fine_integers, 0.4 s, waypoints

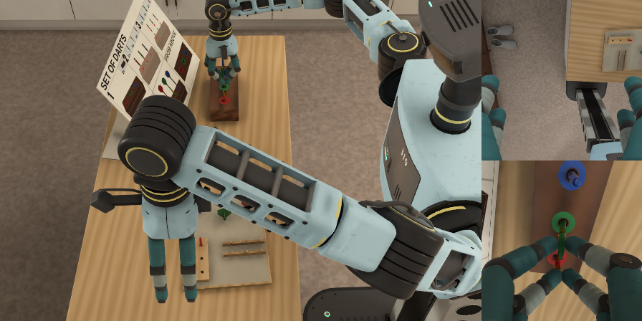R 448 -521 109, -2 9 -100, -99 -17 1, 5, tips 19 -11 131, 19 10 131, -19 7 132, -19 -7 132. L 502 267 526, 0 0 -100, 0 -100 0, 112, tips 19 66 131, 19 -66 131, -19 -66 131, -19 66 131. Base. Camera 423 666 1194, -1 -63 -78, -100 3 -1
44762,-52057,10944,-23612,19925,1135,492,1874,-1070,13106,1857,1041,13135,-1857,689,13151,-1857,-688,13151,50159,26729,52558,-31411,-2,25,11170,1857,6608,13105,1857,-6612,13102,-1857,-6610,13103,-1857,6612,13102,0,0,0

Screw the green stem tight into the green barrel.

44657,-52133,10909,-23610,19925,1139,0,1874,-470,12906,1857,141,12835,-1857,189,12851,-1857,-188,12851,50161,26789,52551,-31419,-7,1,11170,1857,6608,13105,1857,-6612,13102,-1857,-6610,13103,-1857,6612,13102,30,-3,8
